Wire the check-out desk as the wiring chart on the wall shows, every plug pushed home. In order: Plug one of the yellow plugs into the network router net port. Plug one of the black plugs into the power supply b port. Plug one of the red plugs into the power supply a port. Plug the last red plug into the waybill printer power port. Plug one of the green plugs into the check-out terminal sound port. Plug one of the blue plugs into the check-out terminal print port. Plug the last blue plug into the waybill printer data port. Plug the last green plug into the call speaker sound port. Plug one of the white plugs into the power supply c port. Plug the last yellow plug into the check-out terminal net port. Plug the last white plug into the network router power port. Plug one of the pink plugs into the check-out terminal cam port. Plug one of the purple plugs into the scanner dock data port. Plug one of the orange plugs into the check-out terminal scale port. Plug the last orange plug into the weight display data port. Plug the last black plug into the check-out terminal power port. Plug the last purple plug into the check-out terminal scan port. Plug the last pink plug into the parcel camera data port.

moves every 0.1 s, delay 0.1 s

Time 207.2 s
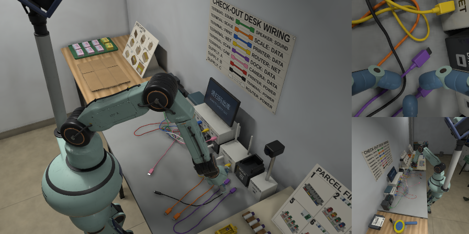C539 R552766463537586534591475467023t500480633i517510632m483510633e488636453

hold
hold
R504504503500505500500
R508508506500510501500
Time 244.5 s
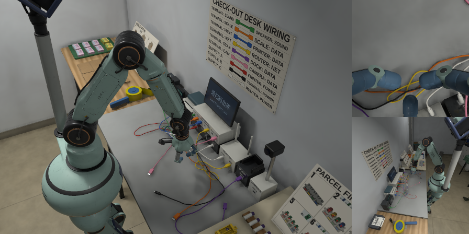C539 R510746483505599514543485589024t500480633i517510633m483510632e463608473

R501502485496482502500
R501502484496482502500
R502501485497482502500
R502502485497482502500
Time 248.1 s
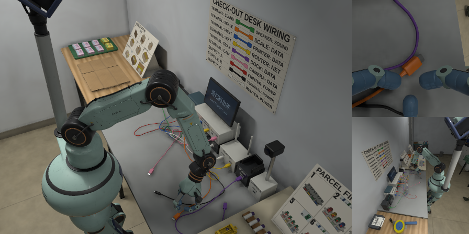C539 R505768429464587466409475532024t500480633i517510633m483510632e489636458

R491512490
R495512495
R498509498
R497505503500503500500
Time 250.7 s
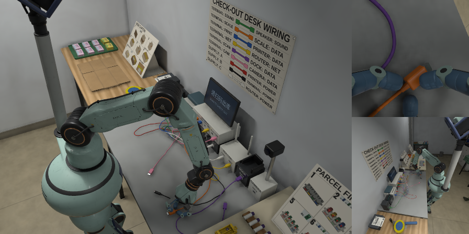C539 R499776432455587479425475561023t500482632i517510633m483510632e492642454

R501502498t500504501m504498500
R500503499t500504500m504497500
R499503500t500504500i495497500m505497500
R499503500t500504500i495497500
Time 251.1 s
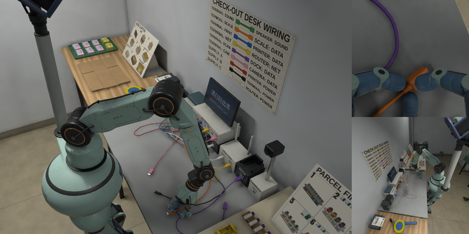C539 R500776432455587479425476561014t500485633i513507633m487508633e492642454

Rt500504500i500500499m504498500
R499504500t500505500i500500499m500500499
Rt500505500
Rt500501499i496499499m504498498
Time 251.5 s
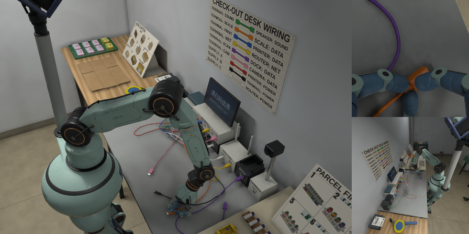C539 R500776432455587479425475561010t500489633i513507632m488507633e492643454

Rt500502497i494496497m507496496
hold
hold
hold
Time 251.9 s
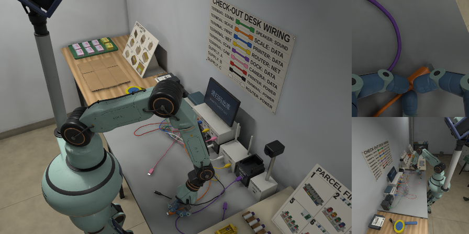C539 R500776432455587479425475561007t500490632i511506631m489505632e492643454

R498503500500500500500
R498502500
R499499499
R499496499i497499500
R499492500t500503498i497499499m506497496
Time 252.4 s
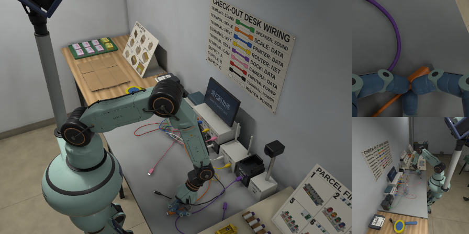C539 R500776432455587479425476561005t500490632i509505630m490505632e492642454

R500489500t500504498i496499499m506497496
R500487500t500504498i497498499m506496496
R499486500t500505497i497498498m507495495
R500488500t500506497i496498498m508494495
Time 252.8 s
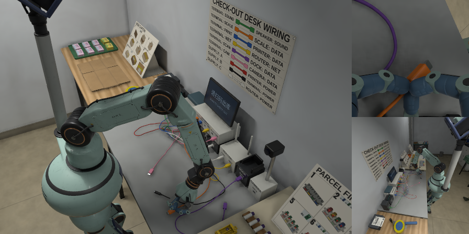C539 R500771432455587479425475561002t500490632i506504629m492506632e490639454

R500491500i496498497m508494494
R500495500t500506496
R500498500
hold
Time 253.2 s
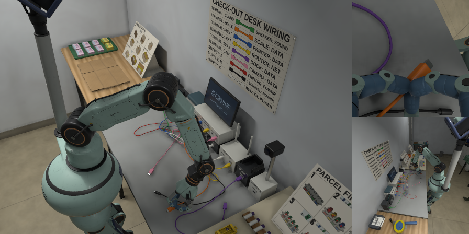C539 R500767432455587479425476561001t500491632i506503629m492506632e488636455

hold
R499491501500503498500
R496482504499506496500
R487479515499508495500
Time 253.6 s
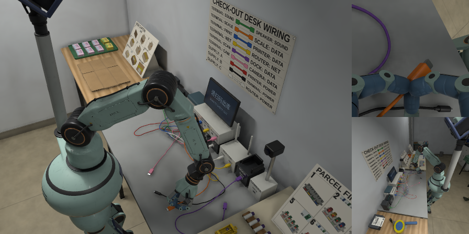C539 R499765432456588480426477563001t500491632i506503629m492506632e487634455

R479482528499511496500
R473486537499514496500
R471490542499516496500
R472492543499517496500
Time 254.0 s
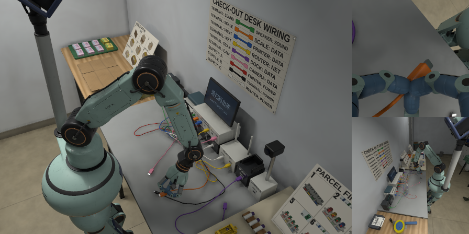C539 R490758445459590486437484576001t500491632i506503629m492506632e480623460

R475494543499518496500
R477496545498518496500
R481497544498518495500
R484498542498518495500
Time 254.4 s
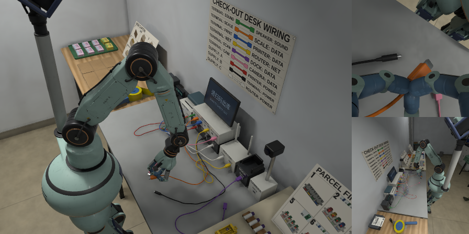C539 R479755465463593493458490590001t500491632i506503629m492506632e473616469

R484499542498518494500
R486499542499518494500
R488499542499518494500
R489500541499518494500
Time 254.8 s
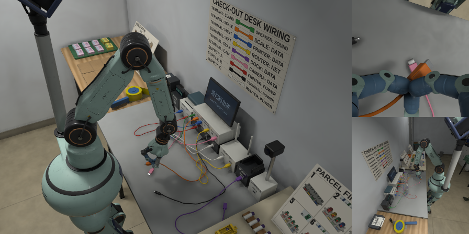C539 R473754483471596498483497598001t500491632i506503629m492506632e467612479

R489500541499518494500
R490500540500518494500
R490500540500518493500
R491500539500518494500
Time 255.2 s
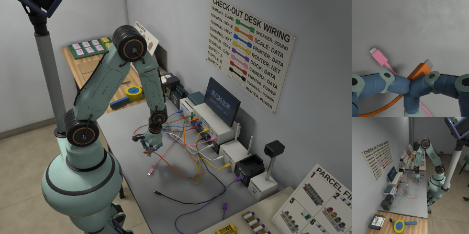C539 R469755501480598503510499600001t500491632i506503629m492506632e460609489

R491500540501518494500
R492500539502518494500
R493500538503517494500
R494501538503518494500
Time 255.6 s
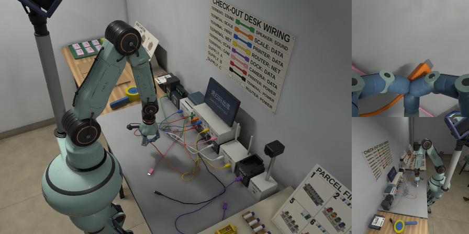C539 R465755518491599507536497593001t500491632i506503629m492506632e454608498

R495501537503518495500
R495500537504518496500
R495499538505518495500
R496499537505517495500
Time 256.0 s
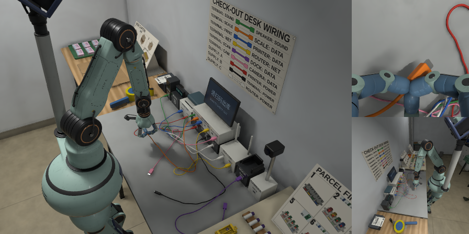C539 R463756535501599513559489580001t500491632i506503629m492506632e448609506

R495499536505517496500
R495499536506517497500
R495499536506517497500
R495499536507518497500
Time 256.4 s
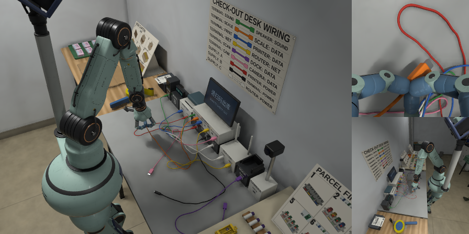C539 R461756550512598518577480560001t500491632i506503629m492506632e443611514

R495499536507517497500
R495499536507517498500
R495500534508517498500
R495500534508517498500
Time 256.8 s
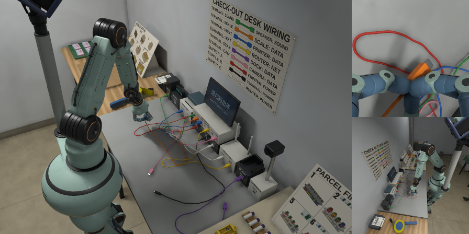C539 R458756566521595524589472535001t500491632i506503629m492506632e437614521

R495500534508516499500
R498501535509516499500
R501502533509516499500
R505502531509516499500
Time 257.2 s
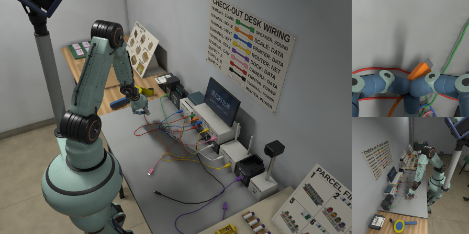C539 R457757580529591529594467508001t500491632i506503629m492506632e433619528

R509502530509517499500
R513503527508516499500
R516504525508516499500
R518504525509517500500
